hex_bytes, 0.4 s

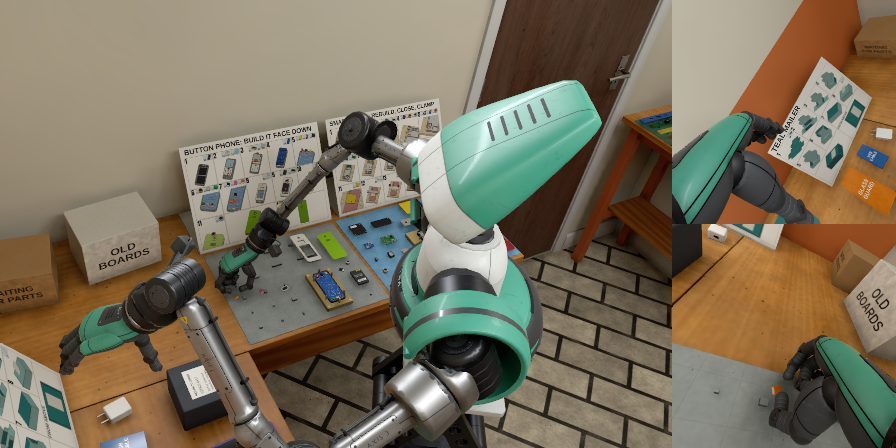R -133 1264 1180, 4 98 -21, -96 -2 -28, 7, tips 17 31 106, 18 63 108, 6 43 74, -9 40 66, -21 39 59. L -243 805 601, 0 100 0, 100 0 -9, 96, tips 15 12 123, 21 -106 124, 4 -106 125, -13 -107 122, -28 -104 102. Base. Camera 2098, 7 64 76, 99 -11 0

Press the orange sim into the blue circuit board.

80E8097F58CA83F499EE1800800800800800800800800800800800800800800800800800800800800800000800800800800800800800800800800800800800800800800800800
